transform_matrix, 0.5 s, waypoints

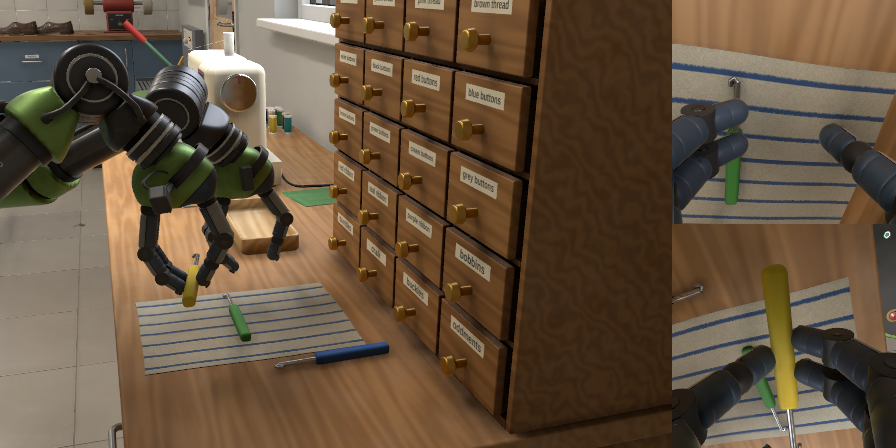R 415 -134 112, 10 0 -99, -98 20 -10, 9, tips 0 -14 145, 12 13 147, -12 13 146. L 515 28 70, 10 -3 -99, 99 7 10, 44, tips 0 31 146, 12 -30 147, -12 -30 147. Base. Camera 341 -925 426, 28 91 -31, 96 -30 1
right matrix: -0.195 -0.975 0.104 0.415 -0.981 0.195 -0.004 -0.134 -0.017 -0.103 -0.995 0.112; gripper: 0.009; thumb: 0.000 -0.014 0.145; index: 0.012 0.013 0.147; middle: -0.012 0.013 0.146
left matrix: -0.061 0.993 0.098 0.515 0.997 0.065 -0.033 0.028 -0.040 0.096 -0.995 0.070; gripper: 0.044; thumb: 0.000 0.031 0.146; index: 0.012 -0.030 0.147; middle: -0.012 -0.030 0.147
base: 0.000 0.000 0.000

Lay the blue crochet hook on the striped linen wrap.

right matrix: -0.031 -0.929 0.368 0.462 -0.999 0.031 -0.006 -0.055 -0.006 -0.368 -0.930 0.050; gripper: 0.000; thumb: 0.000 -0.004 0.141; index: 0.012 0.003 0.143; middle: -0.012 0.004 0.143
left matrix: -0.168 0.963 0.212 0.579 0.985 0.170 0.012 0.176 -0.024 0.211 -0.977 0.080; thumb: 0.000 0.032 0.146
